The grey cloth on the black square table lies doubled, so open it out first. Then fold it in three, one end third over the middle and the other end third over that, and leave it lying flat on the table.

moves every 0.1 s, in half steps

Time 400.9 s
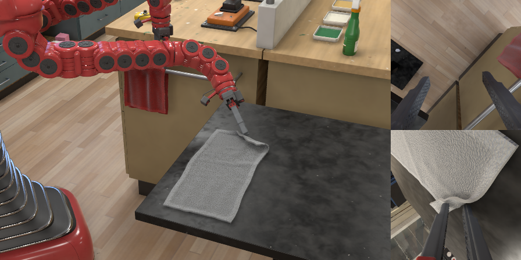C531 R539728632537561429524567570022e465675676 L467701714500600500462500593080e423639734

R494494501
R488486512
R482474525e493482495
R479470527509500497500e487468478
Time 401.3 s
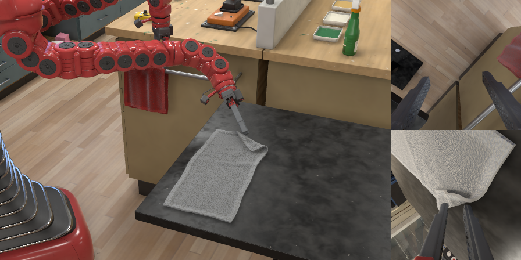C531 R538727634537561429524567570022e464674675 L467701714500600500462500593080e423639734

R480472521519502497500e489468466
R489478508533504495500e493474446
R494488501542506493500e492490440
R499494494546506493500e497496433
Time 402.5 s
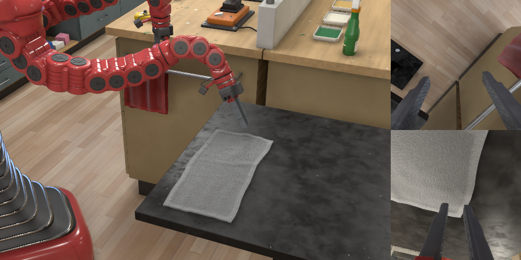C531 R538721634542587474535511593022e461672649 L467701714500600500462500593080e423639734

R501492496523502496500
hold
R498494500508500499500
hold
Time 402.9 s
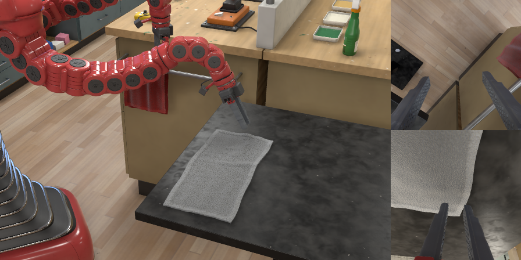C531 R539721634544588483535501594022e461672645 L467701714500600500462500593080e423639735

R498498502
hold
hold
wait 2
R504508503
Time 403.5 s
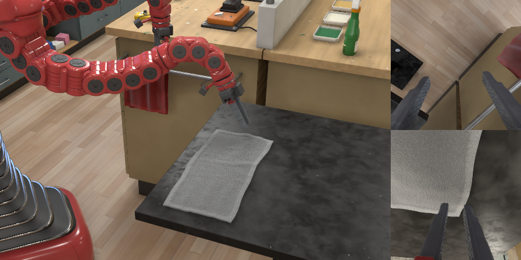C531 R539721634544588483535500594022e461672645 L467701714500600500462500593080e423639735

R509522506500502498500
R513534508
R514540510
R511542510
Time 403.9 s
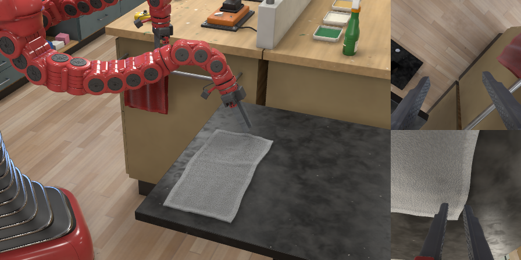C531 R541725635544588483536500593022e462673645 L467701714500600500462500593080e423639735

R505540509
R503530505
R500520502
R498512500
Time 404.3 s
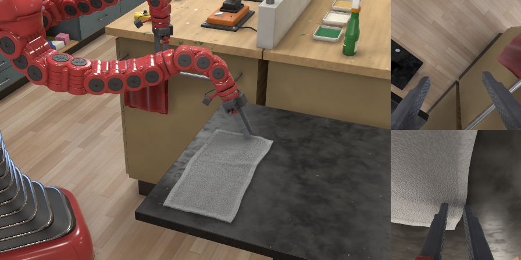C531 R542731636544588483536500593022e462676646 L467701714500600500462500593080e423639735

hold
hold
R498500500500500500490
R498500500500500500490
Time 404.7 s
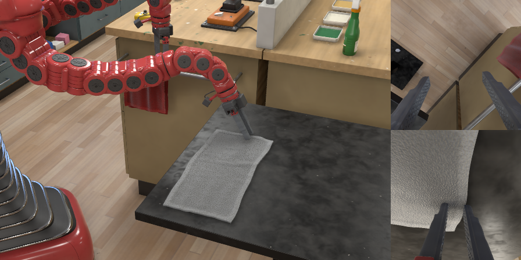C531 R542732636544588483536500593022e462677646 L467701714500600500462500593080e423639735

R496500499500500500490
R496500499500500500491
R496500501500500500494
R498500502500500502494
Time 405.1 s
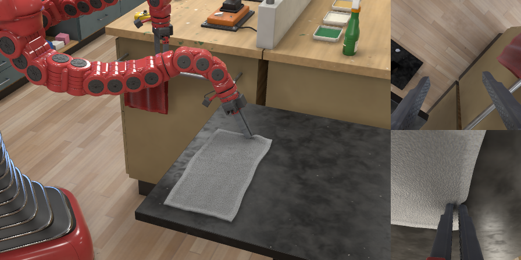C531 R542732635545588483536500593005e462677646 L467701714500600500462500593080e423639734

hold
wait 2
R496500499
hold
hold
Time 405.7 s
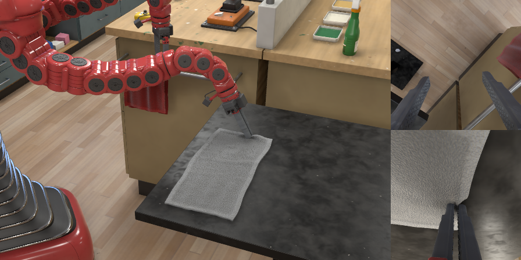C531 R542732636544588483536500593005e462676646 L467701714500600500462500593080e423639734

R496500499500500500500
hold
hold
hold
hold
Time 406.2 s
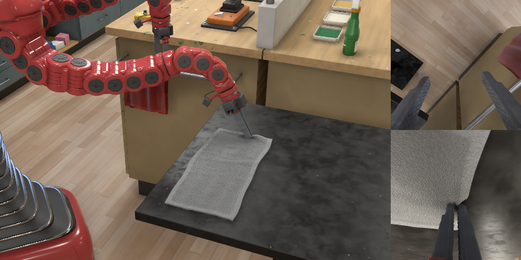C531 R542732635544588483536500593005e462677646 L467701714500600500462500593080e423639735

hold
hold
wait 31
R498498500
R496488499
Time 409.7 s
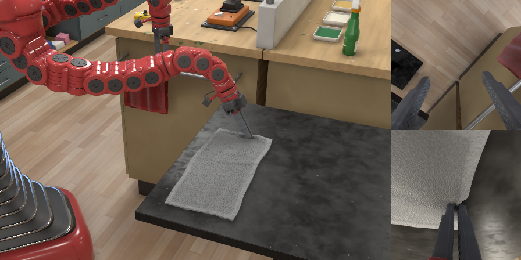C531 R542732635544588483536500593005e462677646 L467701714500600500462500593080e423639734

R496480499
R496478499
hold
hold
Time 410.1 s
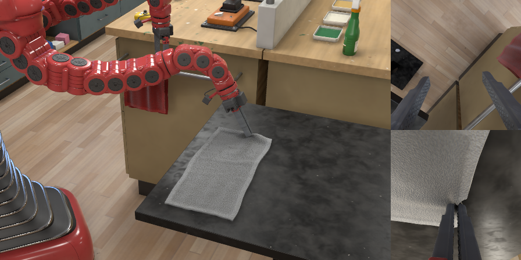C531 R542730635544588483536500593005e462675646 L467701714500600500462500593080e423639734

hold
hold
R497476495
R494454489
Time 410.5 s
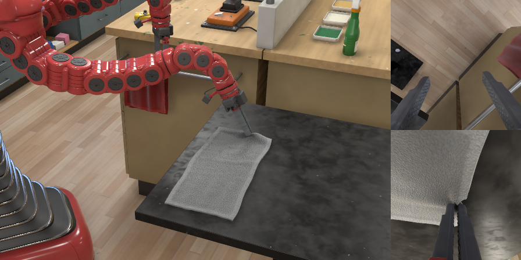C531 R542728635544588483536500593005e462675646 L467701714500600500462500593080e423639735

R488428474
R480412458e493450468
R470408434
R461412415
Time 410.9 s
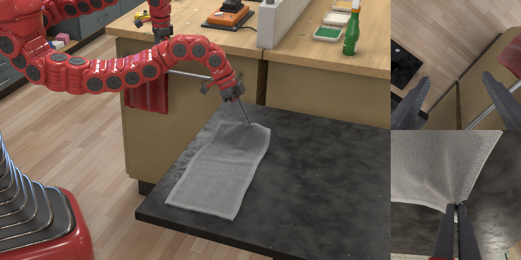C531 R539716628544588483536500593005e461669642 L467701714500600500462500593080e423639735

R456432396
R450458384
R449490378504500499500
R447518378509500497500
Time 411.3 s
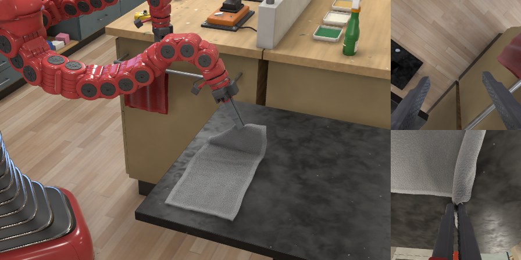C531 R532710611544588484536499593005e457668631 L467701714500600500462500593080e423639735

R450540384519500493500
R455550393528500488500
R459556406537500486500
R465554419541500482500
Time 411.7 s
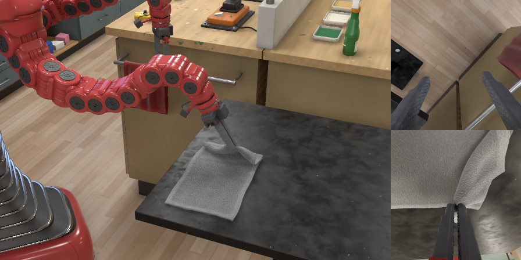C531 R525718594549587497535483592005e450677614 L467701714500600500462500593080e423639735

R471546432546498481500
R473540441546500479500
R476534449546500481500
R479528458541500482500
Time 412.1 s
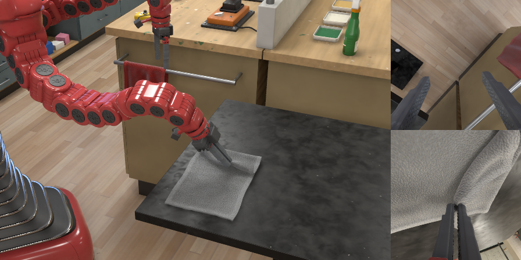C531 R522725585557580517532459585005e441683597 L467701714500600500462500593080e423639735

R483518467533500485500
R486512473526500488500
R491502482
hold
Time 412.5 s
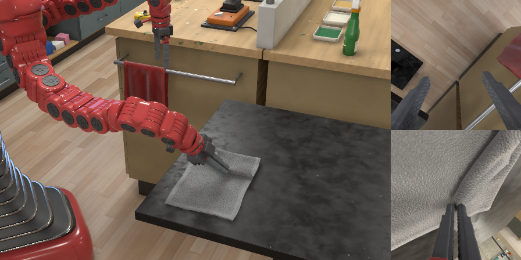C531 R520728581562574527530446579005e435684587 L467701714500600500462500593080e423639735

hold
hold
hold
R498496500507500497500
R496494499513500494500
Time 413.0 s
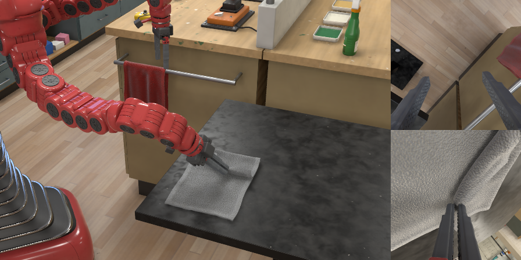C531 R520727581562573528529445578005e434684586 L467701714500600500462500593080e423639735

R496492497522500491500
R494492497526500490500
R494492497528500490500
R494492499524500490517
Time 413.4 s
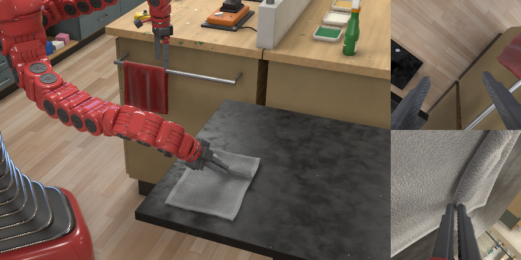C531 R520727580565567535527436572005e432683581 L467701714500600500462500593080e423639735

R496490499
R498492498
hold
R498496502
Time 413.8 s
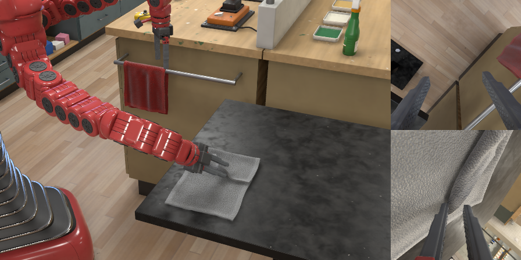C531 R519726580567562541525429566022e431682578 L467701714500600500462500593080e423639735

R494492501496500501500
R490488500489500504500
R486482498483500507500e498496514
R483478495476500510500
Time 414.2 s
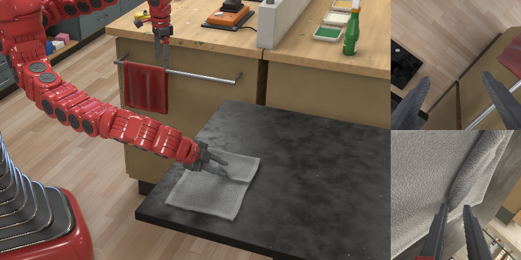C531 R519726580566565538526433569022e431683579 L467701714500600500462500593080e423639735

R481472493470500511500
R477472492467500513500
R479470491467500513500
R479474491471500514500
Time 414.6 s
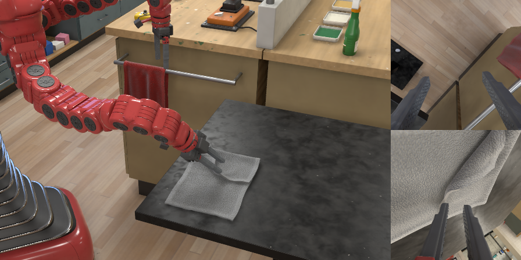C531 R516722578562574527530446579022e431682584 L467701714500600500462500593080e423639735

R485478493476500510500
R489480494483500507500
R492488499489500504500
hold
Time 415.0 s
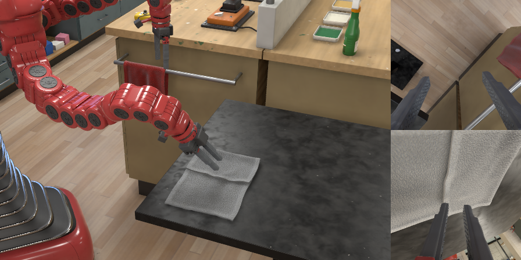C531 R514719577558579519532456584022e433681588 L467701714500600500462500593080e423639735

hold
hold
R498496500
hold
R496496497498500500500
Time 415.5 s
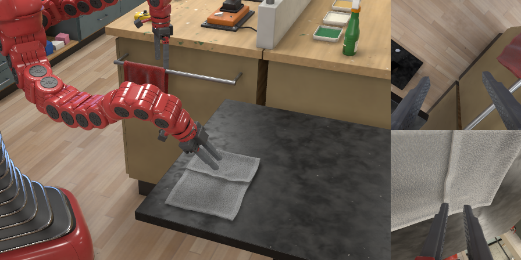C531 R514719577558580518532458585022e434681588 L467701714500600500462500593080e423639735

R489498482493500503500
R480500460487500506500
R469502430478500509500
R461502406470502511500
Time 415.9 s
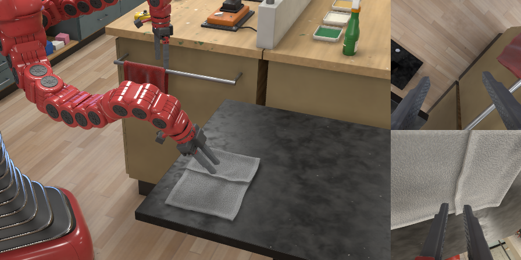C531 R511719571555582512533465588022e433680587 L467701714500600500462500593080e423639735

R452504387463502514500
R445504376459502518500
R447504378461500518500
R450502386463502516500
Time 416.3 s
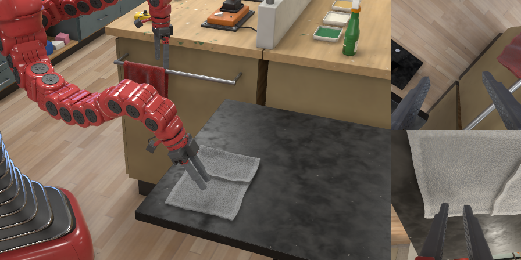C531 R505720554549587496536484592022e432676584 L467701714500600500462500593080e423639735

R460502410469500513500
R469500432476502508500
R479498456485500506500
hold
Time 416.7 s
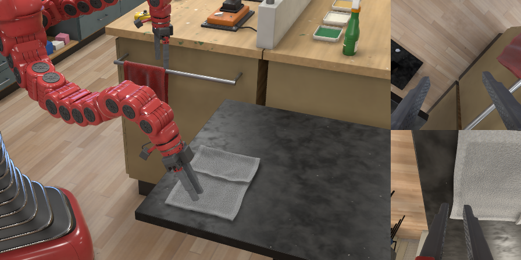C531 R499721541544588484536499593022e432675582 L467701714500600500462500593080e423639735

hold
hold
hold
R505508507
R510520512
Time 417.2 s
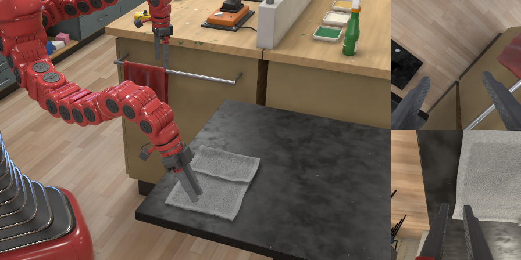C531 R499722541543588483536500593022e432675582 L467701714500600500462500593080e423639735

R516534517
R516540517498502498500
R512542514
R505540509
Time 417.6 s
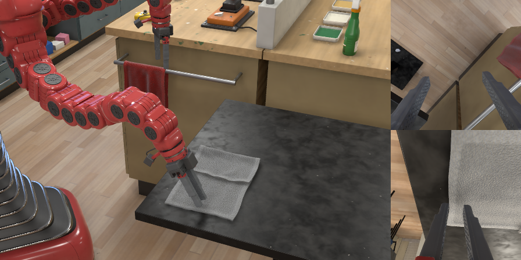C531 R502728543544588482537500593022e434679585 L467701714500600500462500593080e423639735

R501532504
R500522502500500500500
hold
hold
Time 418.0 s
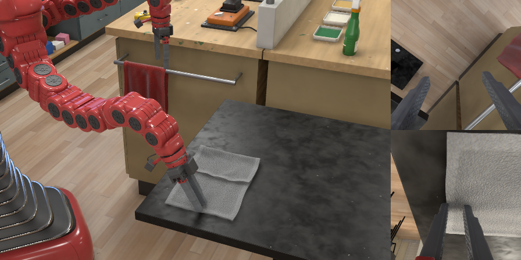C531 R502732543544588482537500593022e434683585 L467701714500600500462500593080e423639735

R498500502
R498500502500500500490
R498500502500500500490
R498500502500500500490
R498500502500500500490
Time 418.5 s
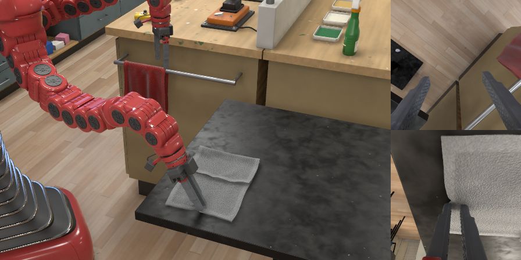C531 R502732544544588482537500593012e434683586 L467701714500600500462500593080e423639735

R498500500500500500494
R498500500500500500495
hold
hold
hold
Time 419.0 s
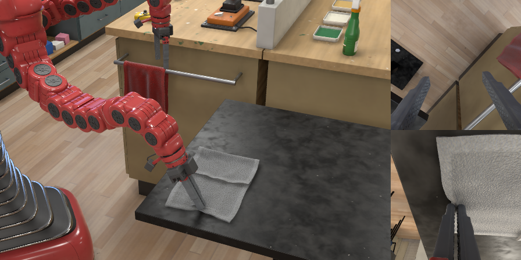C531 R502732543544588482537500593004e434683586 L467701714500600500462500593080e423639735

R498500500500500500490
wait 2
R498494502
R498484502
R498478502
